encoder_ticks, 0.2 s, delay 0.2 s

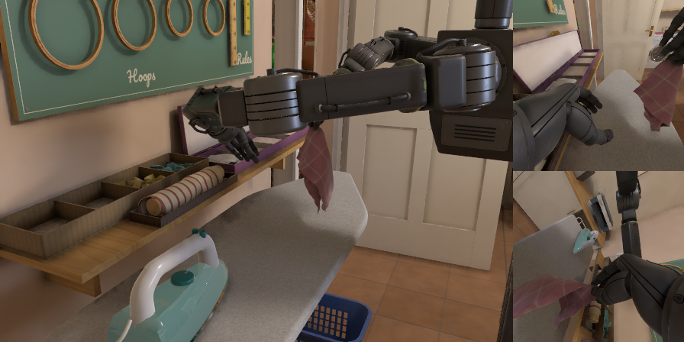R joints 98 42 -97 135 58 -42 14, 403 14 1143, 43 13 -89, 3 99 16, 0, tips 12 37 103, 17 47 106, 3 45 105, -11 41 102, -23 42 92. L joints 82 42 -93 77 135 -62 -27, 522 111 1071, -50 -31 -81, -53 85 0, 40, tips 13 -13 104, 17 -66 105, 3 -66 105, -11 -66 102, -23 -68 92. Torso joints 829. Base. Camera -9 1013 1366, 48 -82 -30, -86 -50 0
3158,2531,939,3580,2705,1572,2202,0,12,37,103,17,47,106,3,45,105,-11,41,102,-23,42,92,2985,2531,991,2929,3583,1347,1743,40,13,-13,104,17,-66,105,3,-66,105,-11,-66,102,-23,-68,92,829,0,0,2048

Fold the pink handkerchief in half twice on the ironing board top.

3158,2532,939,3580,2705,1572,2202,0,15,50,96,17,35,101,3,41,103,-11,41,102,-23,42,92,2984,2531,992,2929,3584,1347,1742,40,13,-13,104,17,-66,105,3,-66,105,-11,-66,102,-23,-68,92,829,0,0,2048
